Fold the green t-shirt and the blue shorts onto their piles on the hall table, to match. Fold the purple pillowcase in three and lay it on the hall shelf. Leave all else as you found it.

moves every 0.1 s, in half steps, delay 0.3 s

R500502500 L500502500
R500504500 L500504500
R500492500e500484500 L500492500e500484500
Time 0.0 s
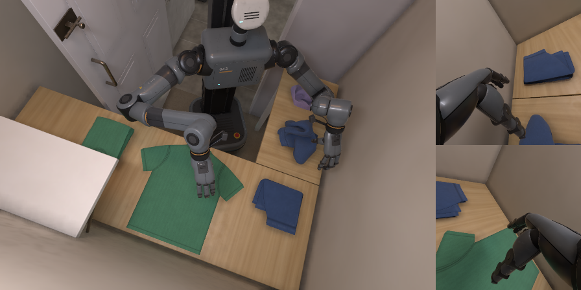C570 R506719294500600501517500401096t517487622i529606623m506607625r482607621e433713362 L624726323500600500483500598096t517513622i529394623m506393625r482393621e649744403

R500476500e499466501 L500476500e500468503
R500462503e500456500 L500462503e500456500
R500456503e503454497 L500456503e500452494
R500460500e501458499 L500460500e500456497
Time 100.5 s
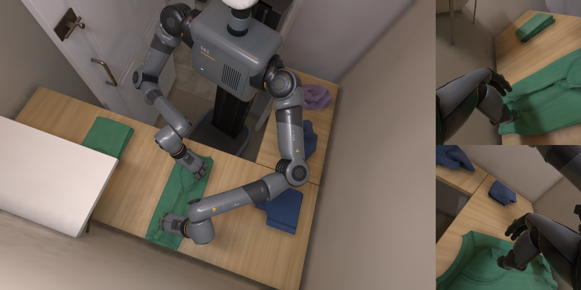C570 R493743312500600500578500438049t517514624i527579625m506580625r484580621e440723401 L479746258499600499599500484044t516483623i526423625m506423625r485423621e578691295

R440530529501536501500m500499500 L509518544500488500500e532498508
R443528529500536500500r500499500 L508518550500486500500
R444528531500536500500 L505518555500486500500
R444528531501534501500 L504520557500486500500
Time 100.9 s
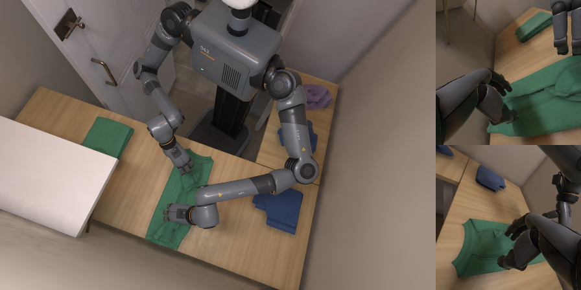C570 R480747318500600501559500419048t517515624i526579625m506579625r485579621e438726415 L482748267500600499600500492044t516483623i526423625m506423625r485422621e586692297

R447528528501534501500i500499500 L502520561501486501500
R448528524500532500500 L501520562501484501500
R456526520499530501500 L501520562500484500500
R461524520500528503500r500499500e523508533 L501518562500486500500
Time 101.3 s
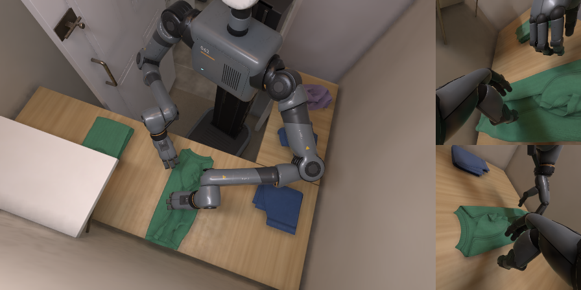C570 R468752325501600501535500406047t517515624i526579625m506578625r485579621e439728429 L483751279500600499600500503044t516483623i526423625m506423625r485422621e593693300

R467520517501524501500t500501500m500499500 L502516561500486500500
R474518513500522500500 L503516558500486500500
R481514509500518500500 L501518557500486500500
R489512505500514500500 L500518555501488499500
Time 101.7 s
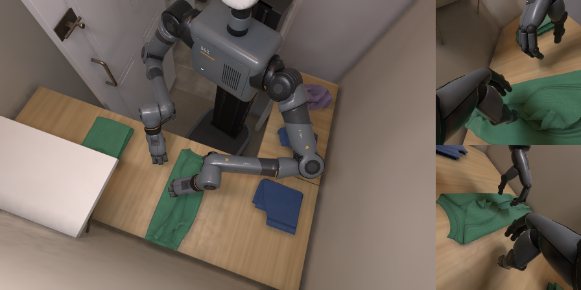C570 R457756330501600500511500401046t517515624i526578625m506578625r485578621e444729440 L483753295500600500599500516044t516483624i526423625m506423625r485422621e597700306

R496510501500512500500 L499516548501488499500
R500508500501510501500 L497514544500490500500
R500508500501508501500 L499512537499492499500
R500508500500506500500 L501512530499494499500
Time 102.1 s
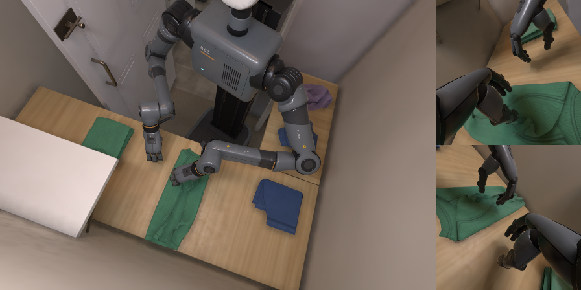C570 R454757332501600500500500400046t517516624i526578625m506578625r485578621e446730442 L484755305500600500597500525044t516483623i526423625m506423625r485422621e598706309

R501508501500504500500 L498512521500496500500
L498510513
R500508500500502500500 L500508506500498500500
R500508500
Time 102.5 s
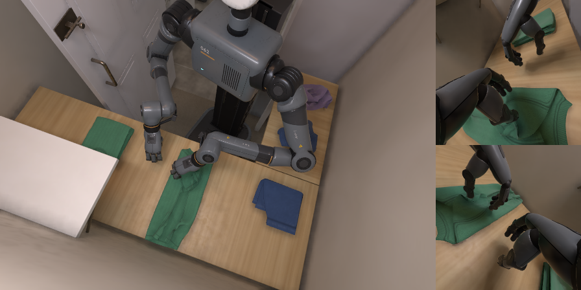C570 R454757332501600500494500400046t517516624i526578625m506578625r485578621e448731442 L483756313500600499595500531044t516483624i526423625m506423625r485422621e597711313

hold
hold
B497500505
B487500519
R503506500 B475499538
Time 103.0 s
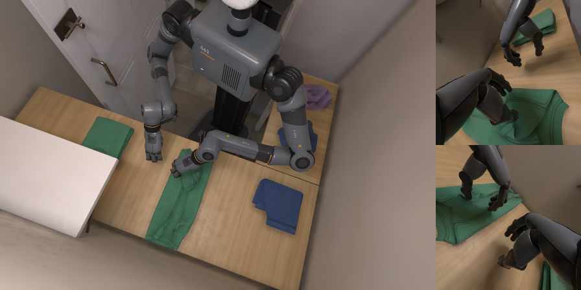C570 R454757332501600500493501400046t517516624i526578625m506578625r485578621e449731442 L483756314500600499595500532044t516483624i526423625m506423625r485422621e596712314

B467498552
R508502506499498501500 L508504506 B464498556
B467498549
B476499535
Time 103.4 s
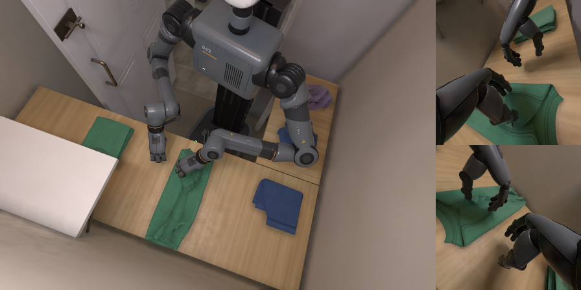C570 R461758331501600501499501400046t517516624i526578625m506578625r485578621e450731442 L491757315501600500593499537044t516483624i526423625m506423625r485422621e604712322

B488500516
R493512496 L493510496
hold
hold
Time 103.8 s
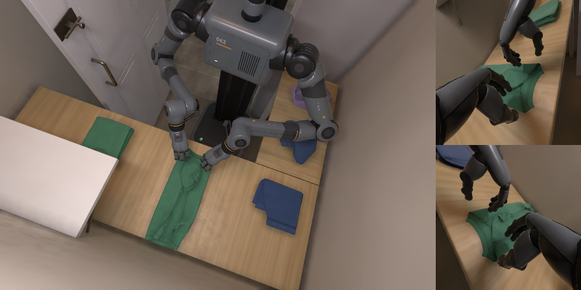C570 R483756334500600500515500401045t517516624i526578625m506578625r485578621e453731441 L515756323500600499586500551044t516483624i526423625m506423625r485422621e625712346

R501506501500502500500 L501508501
hold
hold
hold
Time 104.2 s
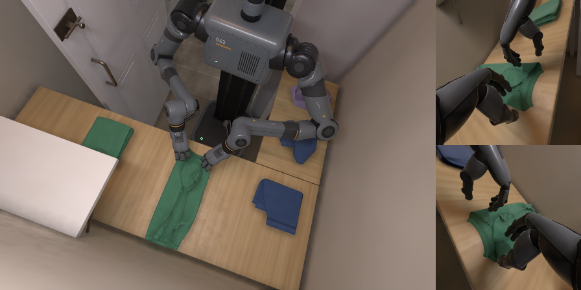C570 R482757334501600501515500401045t517516624i526578625m506578625r485578621e454731441 L514756323500600500586500551044t516483624i526423625m506423625r485422621e625712347

hold
hold
R499510501497500500500 L499510501497500503500
R497522503493500498500 L497522500496500507500
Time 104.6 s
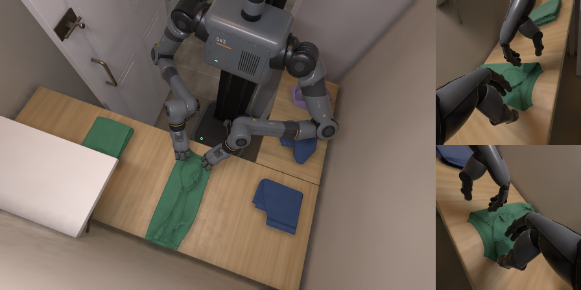C570 R482757334501600501514500401045t517516624i526578625m506578625r485578621e454731441 L514756323500600499586500551044t516483624i526423625m506423625r485422621e625712347

R494536503487500498500 L496536501495500510500
R494542503487500498500 L494544503494500511500
R497540503487500498500 L494544503494500511500
R499538501490500498500 L499540501494500508500
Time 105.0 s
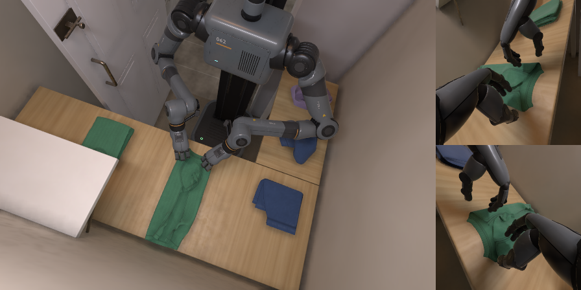C570 R482758334501600498514498401045t517516624i526578625m506578625r485578621e454731443 L514757323498600498586503551044t516483624i526423625m506423625r485422621e625713348

R500532500 L500530500
R500526500 L499522499
R500522500 L499520499
R501518501 L500518500
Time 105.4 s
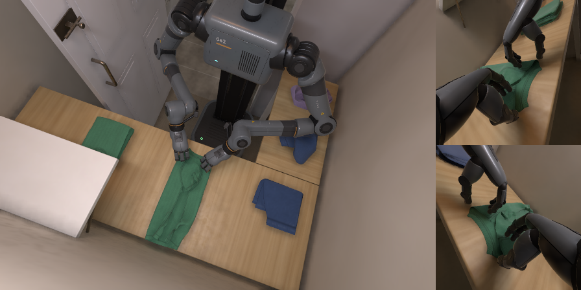C570 R481766334503599489514489402045t517516624i526578625m506578625r485578621e457731450 L513766323490599493585512551044t516483624i526423625m506423625r485422621e627717355

R501514501 L500514500
R500512500 L500512500
hold
Rt500502500i500497500m500498500r500498500 Lt501498500i500502500m500502500r500502500
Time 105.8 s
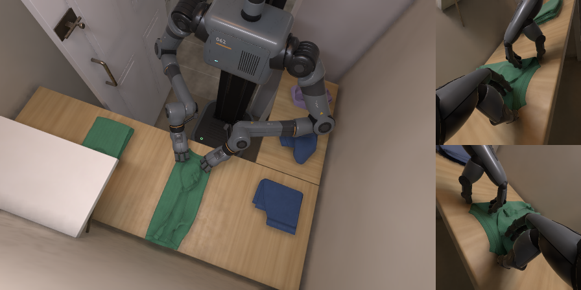C570 R481769334503599489514489402045t517516624i526578625m506578625r485578621e457731450 L512768323490599493585512551044t516483624i526423625m506423625r485422621e626718355

Rt500504500r501494500 L499510499t501495500m500501500r501506500
R500510497t501510499i500495499m500497499 L496508498t501490499i500505500m500503500
R500510494t501516498i499492499m500496499r500495500 L496508498t501484497i499508499m500504499r500505500
R500510494t501518496i499490498m500494499r500497500 L497508497t501483496i499510498m500506499r500504500
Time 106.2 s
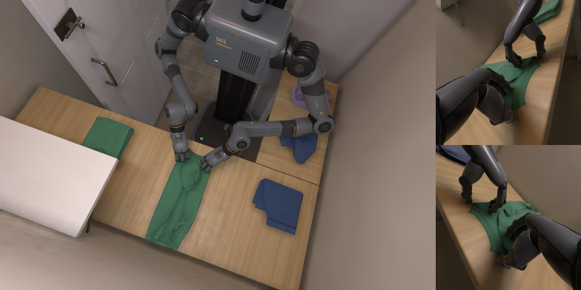C570 R481769334503599489514489402044t517516624i526576625m506577625r485577621e457731450 L512768323490599493585512551042t516483624i526424625m506423625r485423621e626718355

R502508496t501514496i499491498m500494499r500496500 L497508497t501486497i499509498m500506499r500504500
R502506496t501510497i499493499m500494499r500495500 L496508498i499507499m500506499r500504500
R502506496t500506499i500495500m500495500r500495500 L496508498t500495499i500505499m500505499r500504500
Rm500496500r500496500 L496508498t500496499i500504499m500505499r500505500
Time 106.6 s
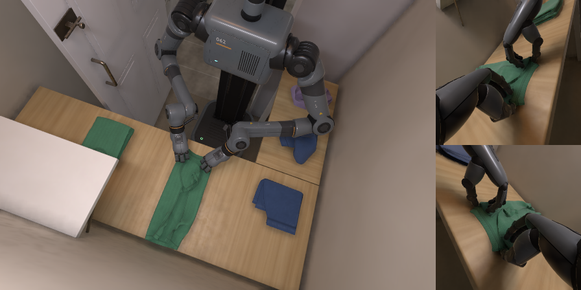C570 R481769333503599489514489402019t518533621i525566623m506571624r485570621e457731450 L512768322490599493585512551018t518465620i525433623m506429624r485430621e625718355

R500508497t500504500i500496500m500496500r500496500 L496508498t500496499i500504500m500504500
R499508496t500504499i500496499m500495499r500496500 Lt500496499i500503500m500504500r500504500
R500506497t500504499i500495499r500496500 L499508499i500503500
R500506497t500504499i500495499m500496500r500496500 L497508497t500496499i500504499m500503499r500503500
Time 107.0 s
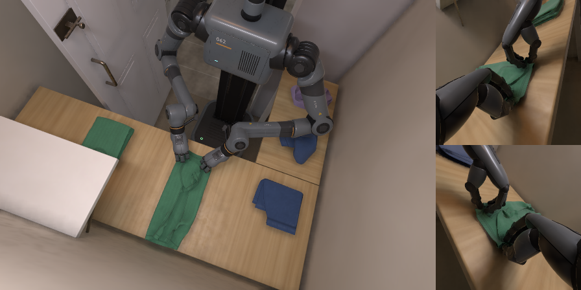C570 R482769333503599489514489402006t518541619i525561623m506565623r486565621e457732449 L511768322490599493585512551004t518458619i525440622m506435623r486436621e625719355

R502508496t500505499 L494506497t501495499m500503500r500503500
R500508494i500495499m500497500r500497500 L494506497i500504499m500503500
R500508494t501506498i500494498m500497499 L497508497t501495499i500505499m500503500r500502500
Rt501507498i499493498m500496499r500498500 L497508497t501494498m500504499r500502500
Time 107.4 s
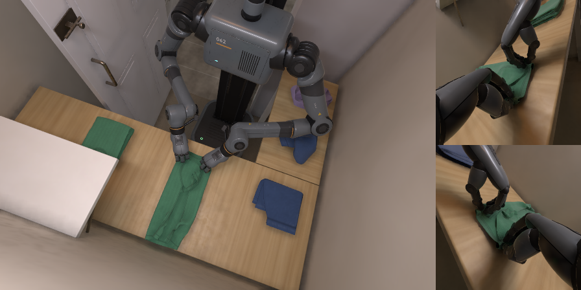C570 R482769332503599489514489402001t518542620i525559623m506561623r486560621e457732448 L510768322490599493585512551001t518457619i525442623m506438623r486439621e624719354

R502508496r500498500 L497508497i499506498r500502500
L497508497t501493498
R500508497t500508497m500497499r500498500 Li499507498r500501500
Ri499492497 Lm500503499r500501500
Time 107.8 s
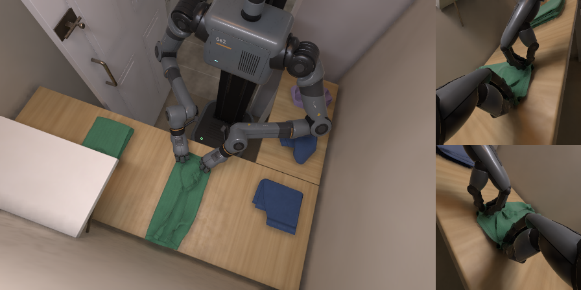C570 R482769331503599489514489402000t518542620i525559624m506559623r487557621e457732447 L509768321490599493585512551000t518457620i525441623m506440623r486442621e623719354

Lt501492497m500504499r500501500
Rt501508497m500496499 Li499507498r500501500
Lr500501500
Li499508498m500504499r500501500
Rt501509497 Lt501491497r500501500
Li499508497r500501500
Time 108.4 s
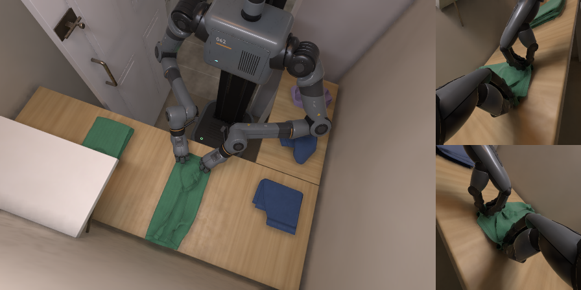C570 R482769330503599489514489402000t518542620i525559624m506558624r487555621e457732446 L509768321490599493585512551000t518457621i524442624m506441624r487444621e623719353

L499506501t501490497m500504499r500501500
R500500500i499491498r500499500 L500500503r500501500
R500492503501500501500 L500492503500500497500t502490496m500505498r500501500
R501480504503500503500i499491497m500496498 L501480501499500496500i500505498r500502500
R501470504503500503500t501510496m500495498r500499500 L501470504499500496500
R504460504504500504500i499491496 L500460506499500493500
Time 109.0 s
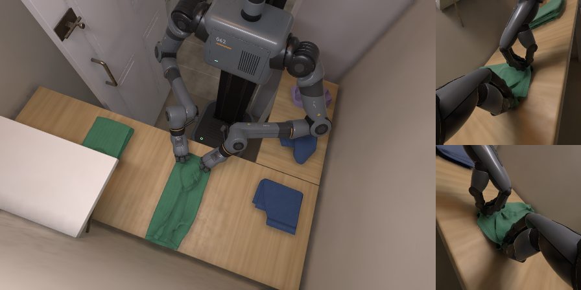C570 R482767330502599489514489402000t518542621i525558624m506558624r487555621e457732446 L509767321490599493585512551000t517455621i524446623m506442624r487446621e623719353

R506456503504500504500 L498456507500500492500
R504458502506500503500i499491497 L498458504502500493500e491484473
R500460500 L499460501500500494500e494482473
R497460497504500502500 L499460496502500496500
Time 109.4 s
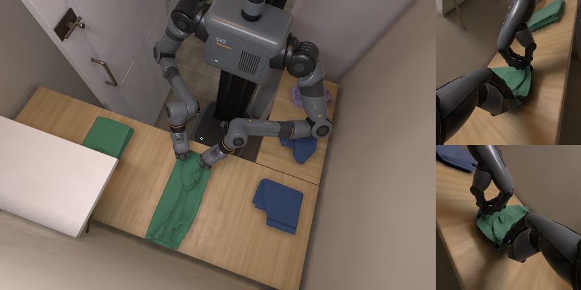C570 R483758332500600491514492401000t518542621i525558624m506558624r487554621e456732444 L509758322495600492586508551000t517455621i524446623m506442624r487447621e622717350

R497460494504500502500 L497460491503500497500
R496458490504500499500 L498460489503500497500
R495456486506500497500 L495456486506500497500
R493458484 L495456483
